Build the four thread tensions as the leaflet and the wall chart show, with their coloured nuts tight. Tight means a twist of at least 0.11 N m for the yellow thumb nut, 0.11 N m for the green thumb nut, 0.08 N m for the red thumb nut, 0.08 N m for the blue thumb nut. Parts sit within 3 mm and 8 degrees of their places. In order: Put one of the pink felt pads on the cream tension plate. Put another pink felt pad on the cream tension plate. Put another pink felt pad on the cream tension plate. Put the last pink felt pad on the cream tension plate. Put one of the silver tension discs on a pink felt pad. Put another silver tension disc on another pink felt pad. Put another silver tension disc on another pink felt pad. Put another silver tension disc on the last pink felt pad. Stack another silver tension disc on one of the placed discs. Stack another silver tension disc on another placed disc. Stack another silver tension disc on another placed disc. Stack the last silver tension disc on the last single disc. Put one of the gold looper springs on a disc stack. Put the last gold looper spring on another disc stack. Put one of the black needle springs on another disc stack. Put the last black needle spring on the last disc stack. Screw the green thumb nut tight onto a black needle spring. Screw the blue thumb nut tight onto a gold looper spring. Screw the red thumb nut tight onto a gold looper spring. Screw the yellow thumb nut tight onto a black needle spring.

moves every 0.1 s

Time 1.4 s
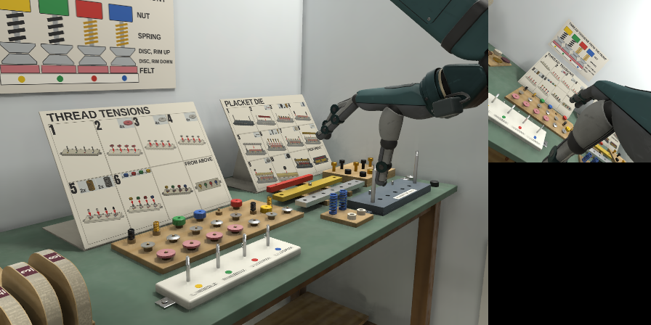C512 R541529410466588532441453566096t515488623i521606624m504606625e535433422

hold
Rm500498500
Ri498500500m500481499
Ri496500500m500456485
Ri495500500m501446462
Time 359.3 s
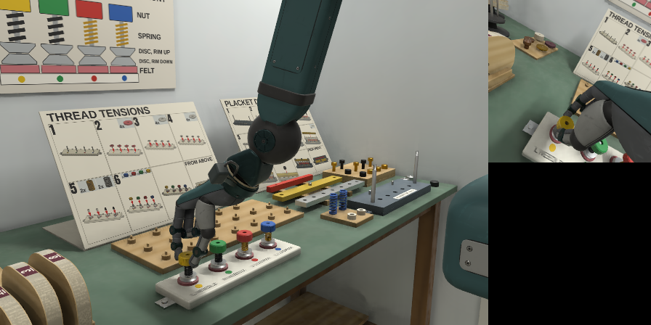C512 R478570411479596483431498572010t515529624i518564625m507545563e541439387

R503500502496506504500
R503500502495508504500t508522493
R503500502496507504500
R503500502498505503500
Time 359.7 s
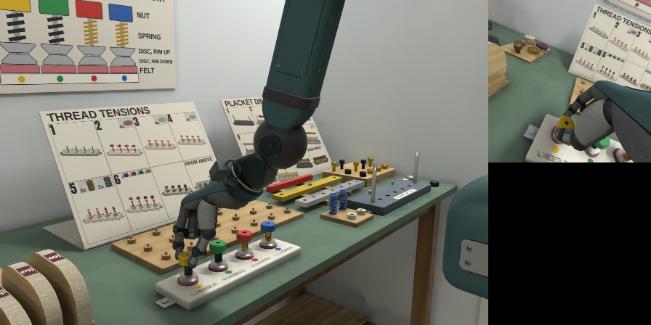C512 R478570411471593480438498578010t516529624i518564625m507545563e540439388

R502500502499502501500
R502499502
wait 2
R501500500500500500500
hold
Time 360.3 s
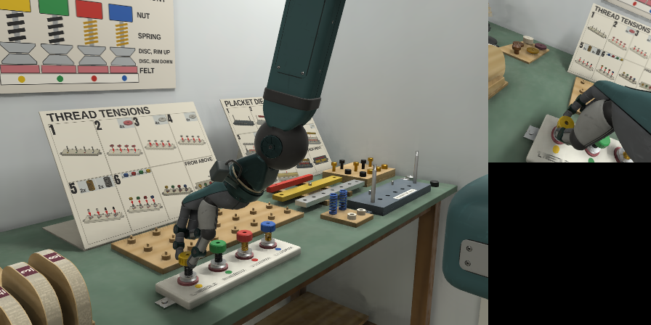C512 R478570411470593479439498579010t517530624i518564625m507545563e540439388

hold
hold
R500500500
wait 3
Rt507520493
R501500501t503510497i500490497
R502499502t500499500i500501500
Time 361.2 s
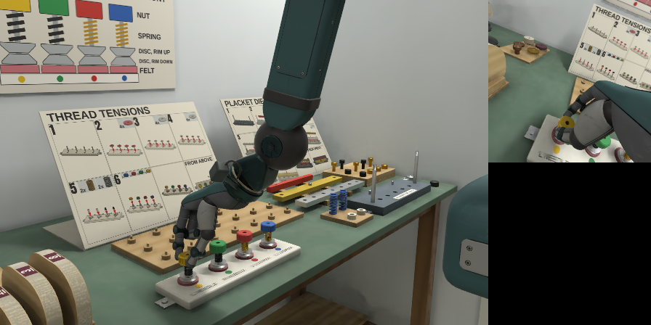C512 R478570411470593479438498579010t517530624i517564625m507545563e540439388

R503499502t500498500i501502500
Rt500496500i501504500
Rt499488500i499511500m500499503
Rt499481500i498520499m500499506
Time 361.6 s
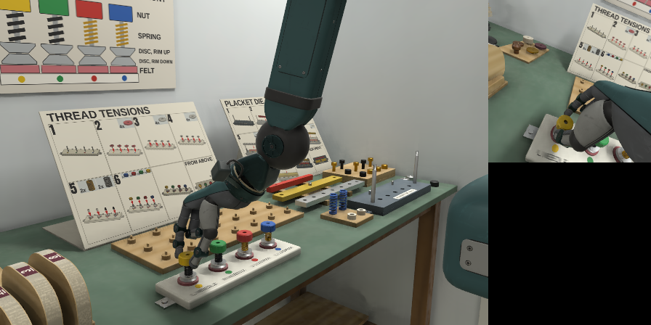C512 R479570411470593479439498579019t517524624i518571626m507545563e540439388

Ri498515500
Rt499492500i498507500m499500506
Ri499500500m499500505
R500500500m500500505
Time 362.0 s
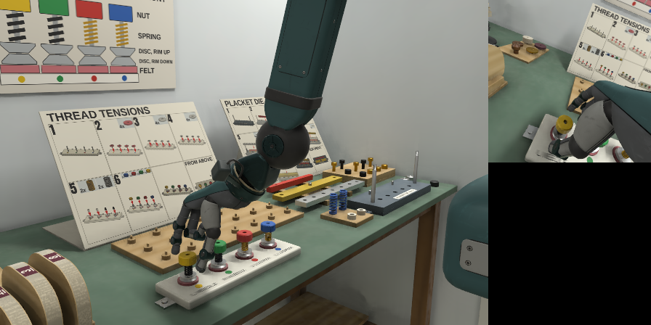C512 R479570411470593479439498579040t516509624i515585625m506544571e540439388

hold
hold
R500494500
R500484500
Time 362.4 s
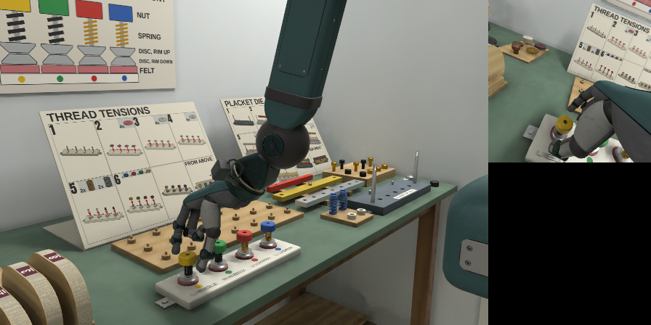C512 R479569411470593479439498579040t515509624i515584625m506544574e541439388

R501473499502497499500
R503465498505493496500
R505466497507490494500
R505471496508488493500
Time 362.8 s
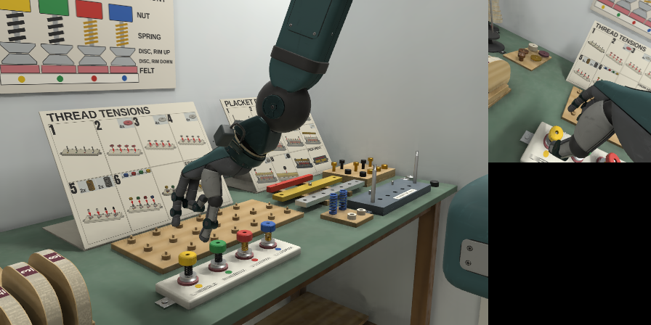C512 R480556411476596483432496573040t515509624i515584625m506544574e551430382

R505476495509487493500
R505479495509486493500
R505481494509486493500
R504482494508486493500
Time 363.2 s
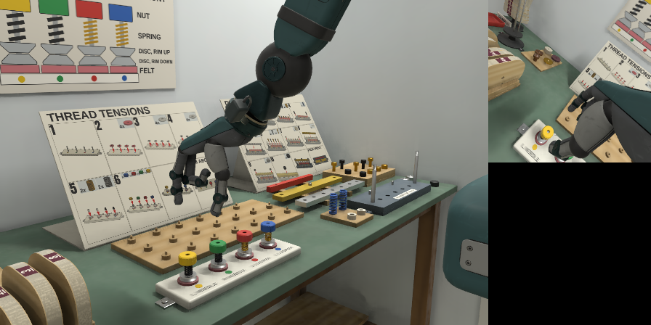C512 R483547409488599491420495559040t515509624i515584625m506544574e560424377

R504485495507487493500
R504488496506489494500
R503492497504493497500
R501496499502497499500
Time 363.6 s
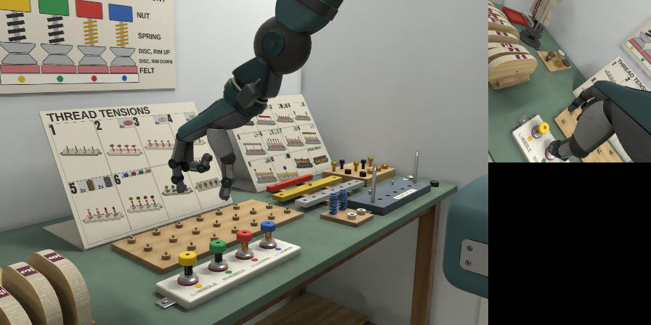C512 R485541408498600501410497543040t515509624i515584625m506544574e565421374

hold
hold
hold
hold
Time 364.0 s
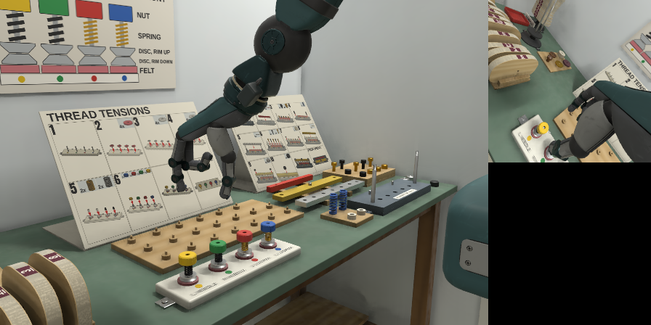C512 R485541408498600501409498542040t515509624i515584625m506544574e565421374

hold
hold
hold
hold
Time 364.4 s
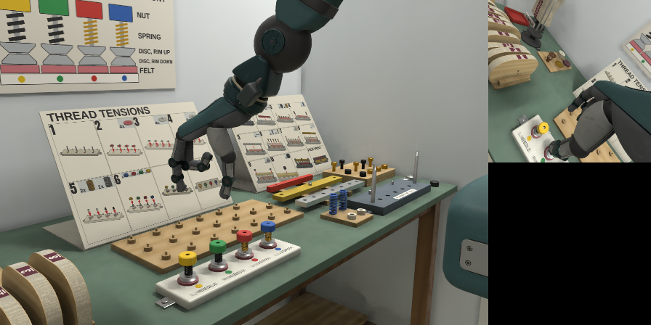C512 R485541408498600501409498542040t515509624i515584625m506544574e565421374

hold
hold
hold
hold
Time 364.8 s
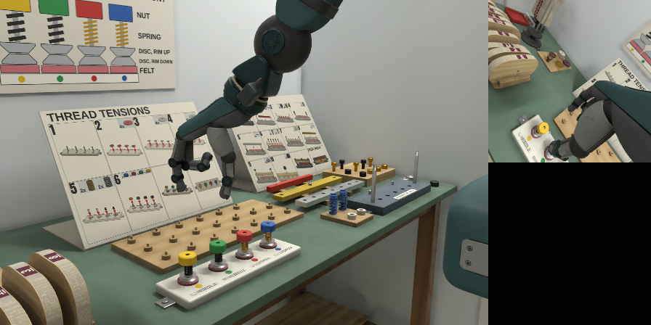C512 R485541408498600501409498542040t515509624i515584625m506544574e565421374

done
